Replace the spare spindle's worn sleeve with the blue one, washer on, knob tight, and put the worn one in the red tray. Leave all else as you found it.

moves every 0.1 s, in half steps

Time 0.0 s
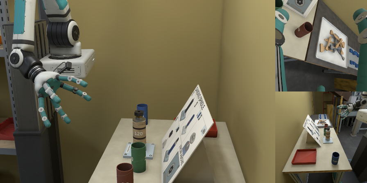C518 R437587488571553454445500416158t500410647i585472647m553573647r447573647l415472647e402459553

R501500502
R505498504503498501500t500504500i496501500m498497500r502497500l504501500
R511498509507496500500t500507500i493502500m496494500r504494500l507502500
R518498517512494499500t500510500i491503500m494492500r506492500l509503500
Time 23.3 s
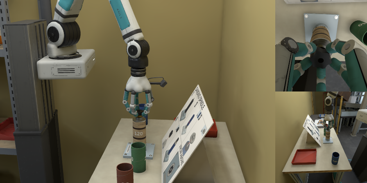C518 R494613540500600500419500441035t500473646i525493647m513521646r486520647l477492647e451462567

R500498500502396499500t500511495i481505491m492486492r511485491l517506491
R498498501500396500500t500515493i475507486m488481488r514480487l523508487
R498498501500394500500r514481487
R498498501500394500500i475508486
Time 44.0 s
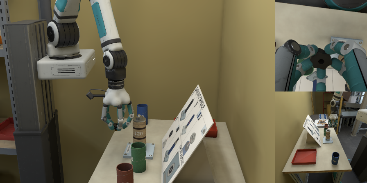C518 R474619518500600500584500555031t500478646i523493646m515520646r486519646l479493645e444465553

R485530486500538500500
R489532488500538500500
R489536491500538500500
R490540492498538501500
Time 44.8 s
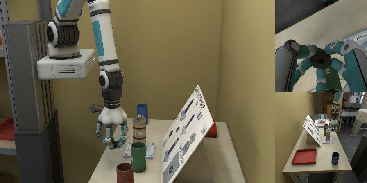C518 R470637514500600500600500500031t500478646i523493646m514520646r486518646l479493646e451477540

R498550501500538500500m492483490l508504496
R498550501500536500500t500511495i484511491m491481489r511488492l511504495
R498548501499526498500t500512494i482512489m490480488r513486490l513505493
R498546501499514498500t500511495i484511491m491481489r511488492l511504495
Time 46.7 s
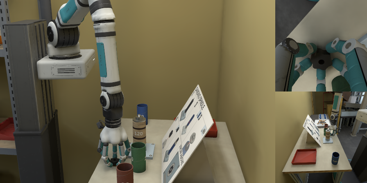C518 R470654514500600500596500473040t500472646i527491646m517524646r484522646l475492645e458492531

R499476503t500493500i506498500m504506501r496506501
R498458501500502500500m502502501
R498432501500514500500m500499500l498499500
R498408501500526500500m499499500
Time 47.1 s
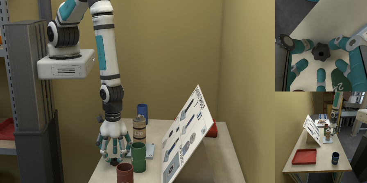C518 R471645514500600500595500469054t500465646i533489646m521529647r480528647l468490646e455484535

R497394502500532500500
R498390504500536500500
R504390507500538500500
R513394515500536500500
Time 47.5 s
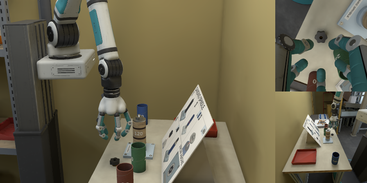C518 R471622514500600499584500446053t500465646i533489646m521528647r480528647l467489646e444467549

R531410535500530500500
R550430556500526500500
R565460572503518501500
R572482577503508501500
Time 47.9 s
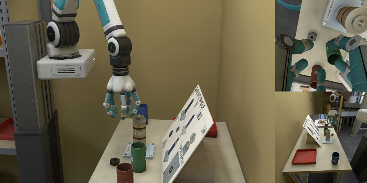C518 R480607525500600499572500431053t500465646i533489646m521528647r480528647l467489646e441459564

R572498577502506499500
R566508569502506499500
R544522547502508499500
R520532523502510499500
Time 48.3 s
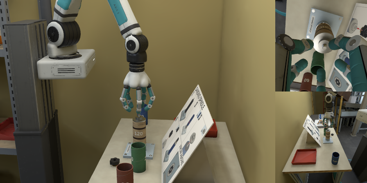C518 R493609539499600500568500427053t500465646i533489646m521528647r480528647l467489646e447460569

R504524507501508497500
hold
hold
R498498501500500500500
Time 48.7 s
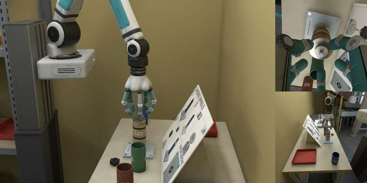C518 R494612540500600500566500425053t500465646i533489646m521528647r480528647l467489646e450462568

hold
hold
R497512499t500501500i499500500m499499500r501498500l501500500
R497522499t500505500i495501500m497496500r503496500l504501500
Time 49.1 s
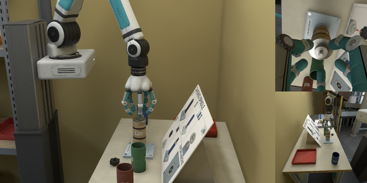C518 R494613540500600500566500425053t500465646i533489646m520528647r480528647l467489646e451462567

R499524498t500508500i492503500m495493500r505493500l507503500
R499520498t500510500i490503500m494491500r506491500l510503500
R497514499t500511500i489504500m493491500r507491500l511504500
R498508501t500505500i495502500m497496500r503495500l506502500
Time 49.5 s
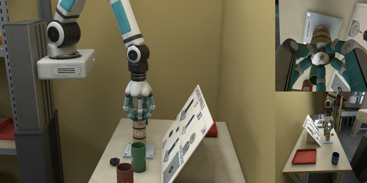C518 R494617540500600500566500425031t500477647i523492647m514520647r486519647l477492647e454465565

Rt500505500i495502500m497496500r503496500l505501500
Rt500502498i497501498m498497498r502497498l503501498
Rt500507497i490503495m494491495r506492495l509503495
Rt500511494i485505491m491487491r510486490l514505491
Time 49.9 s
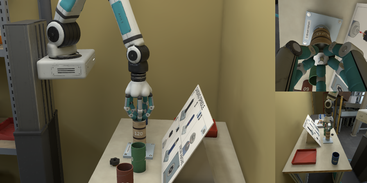C518 R494618540500600500566500425024t500480646i519494646m511516646r489515646l482494645e454465565

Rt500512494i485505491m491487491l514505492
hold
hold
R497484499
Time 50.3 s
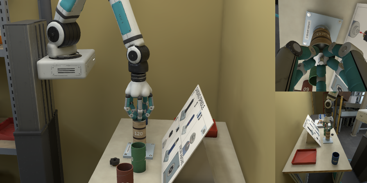C518 R494618540500600500566500425022t500481646i518494645m511516645r489515645l483494645e454465565

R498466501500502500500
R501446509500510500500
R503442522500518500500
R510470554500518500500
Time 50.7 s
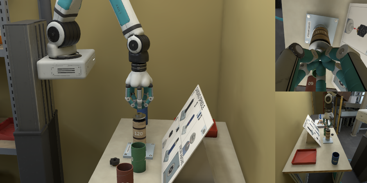C518 R495607543500600500559500419005t500489642i509497640m506508640r494508642l490496641e448460570

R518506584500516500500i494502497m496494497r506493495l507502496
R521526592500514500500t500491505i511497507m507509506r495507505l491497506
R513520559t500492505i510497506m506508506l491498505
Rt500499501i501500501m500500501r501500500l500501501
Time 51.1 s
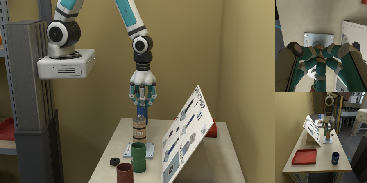C518 R499611558500600499553499415019t500482646i516495645m510514645r490513645l484495645e451460576

Rt500499501i502499502m501501502r498503502l498500502
R496498498500500500500t500502499i497501499m498498499r502498499l503501499
R496498491500504500500t500498500i501500500m501502500r499501500l499499500
R494496480500508500500t500491501i509497501m506508501r495507501l491497501
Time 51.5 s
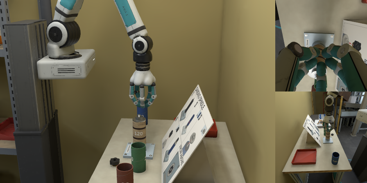C518 R499611557500600499551499414017t500482645i515495645m509513645r491513645l485495645e451460576

R489496466500512500500t500484502i517495502m510514502r489514502l483495502
R486496458502516499500t500485501i516495501m510513501r489514501l484495501
R487498456502516499500
R488498460500514500500i505498500r497505500l495498500
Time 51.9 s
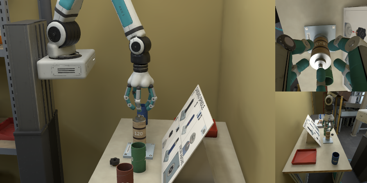C518 R496611549500600500541500409052t500466647i532490646m520527646r480527646l468490646e450461573

R491500465500514500500
R492502467500514500500
R490504468500512500500
R490506471500510500500
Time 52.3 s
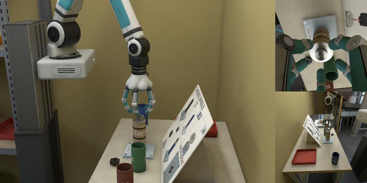C518 R495612542500600501532501405053t500465647i533489646m520528646r480528646l467489646e450461569

R492504481
R496500491
hold
R498498501500502500500
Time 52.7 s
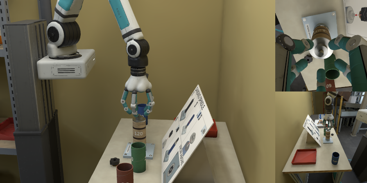C518 R494612540500600501531501405053t500465647i533489646m520528646r480528646l467489646e450462567

hold
Rt500501500
R498506501t500504500i497501500m498497500r502497500l504501500
R499518503499500498500t500508500i493502500m496494500r504494500l507502500
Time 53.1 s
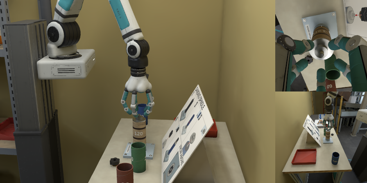C518 R494613540500600501530500405050t500468647i532490646m520527646r481527646l469490647e450462567

R499524503t500510500i490503500m494492500r506492500l510503500
R498522501t500511500i489504500m493491500r506491500l511504500
R499514498t500505500i490503500m494492500r506492500l507502500
R497510499t500505500i495502500m497496500r503496500l505502500
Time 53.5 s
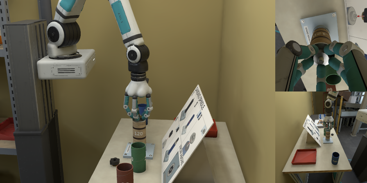C518 R494617540500600500530500405027t500478647i520493647m512517647r487517647l479493647e454465565

Rt500502499i499501499m499499499r501499499l502501499
Rt500505498i494502497m497496497r503496497l507502497
Rt500509495i487504493m493490493r507490493l513504493
Rt500512494i483505491m490486491r510486491l517505491
Ri484505491l516505491
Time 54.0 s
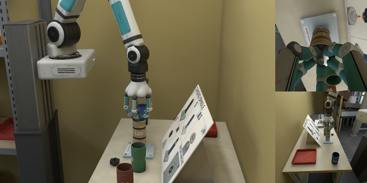C518 R494618540500600500530500405021t500482645i518494646m511515645r489515645l482495646e454465565

Rm491488492
Rr509488492l516504491
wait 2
R499492498
R499486498
R498476501
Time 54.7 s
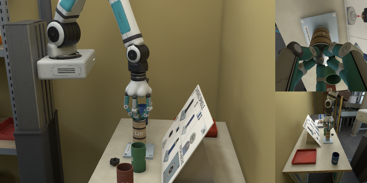C518 R494617540500600500530500405021t500482646i518495646m511515645r489515645l482494646e453464565

R498468501
R497462499
R498458501i484504491r510489492
R500450514498504501500
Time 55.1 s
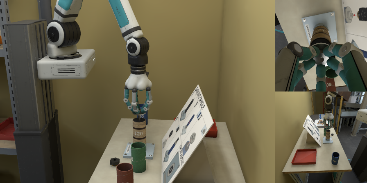C518 R495609540501600500530500405021t500482646i518495646m511515645r489515645l482495645e448460569

R505448533498508501500
R514468563500504500500
R522494589502496499500
R525514601501492502500
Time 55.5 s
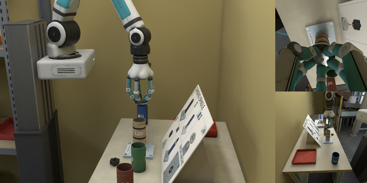C518 R498603553500600499528499404021t500482646i518494646m511515645r489515645l482495645e444457577

R525524601501494502500
R522540596
R519554589502500499500
R517572571502506499500m490489492l516503491
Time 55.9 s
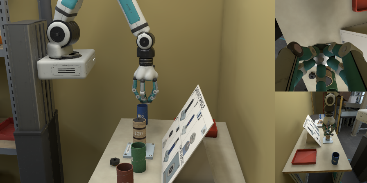C518 R503611573499600499531499405021t500482646i518494646m511515645r489515645l482495645e453460583

R513588554502512499500
R506600534502518499500
R503606519502520499500
R499606506502522499500
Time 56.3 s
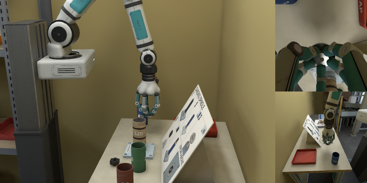C518 R505632582499600499520500402021t500482646i518494646m511515645r489515645l482495645e471473585

R497602499501522497500
R498586497501516497500
R497566499501510497500
R499544498
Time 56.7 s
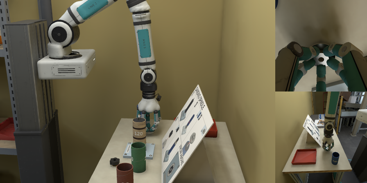C518 R505650582500600500507500400021t500482646i518494646m511515645r489515645l482495645e485488584

R497528499r510490493l517502491
R497512499
hold
Rm491487491r509487491l516505491
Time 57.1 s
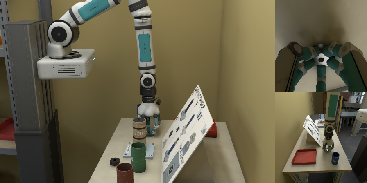C518 R505654582500600500507500400021t500482645i518495645m511515645r489516645l482494645e487491584

hold
Rt500508496i488503494m493490494r507490494l512504494
Rt500503499i496501498m497497498r503497498l504501498
Rt500499500i501500500m500501500r500501500l500499500
Rl500499500
R498500497t500499500m500500499r500501500l499499500
Rt500499500i501500500m501500500r500501500
R499494498t500497500i503499500m502502500r499502500l497499500
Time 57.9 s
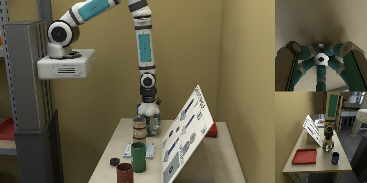C518 R505654582500600500507500400025t500480646i520494646m512517645r488517646l480494646e487491584

R497480499t500491500i507497500m504506500r495506500l493497500
R497462499t500488501i511496501m506509501r493509501l489496501
R497436499502500499500t500487501i512496501m508511501r492510501l488496501
R499414498505502497500t500488501i512496501m508511501r493510501l488496501
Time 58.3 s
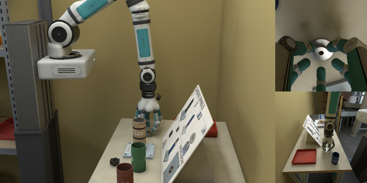C518 R505646582501600500507500400047t500468646i530491646m518525646r481525646l470490646e482484584

R498406497510504493500t500489500i511496500m508510500r493510500l489496500
R495406496513504491500t500489500i511496500m507510500r493510500l489496500
R494404492515506487500t500489500i511496500m507510500r493510500l489496500
R493400483519510485500t500491500i510497500m506508500r494508500l490497500
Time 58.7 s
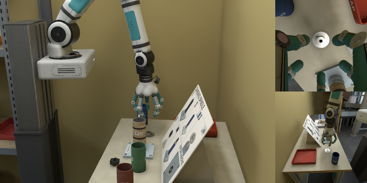C518 R505626582508599508504508400076t500454647i543486647m527537646r473537647l457486647e465468582

R489406466520516484500i506498500
R482420449520522484500
R480442434520524484500
R477464424519526485500
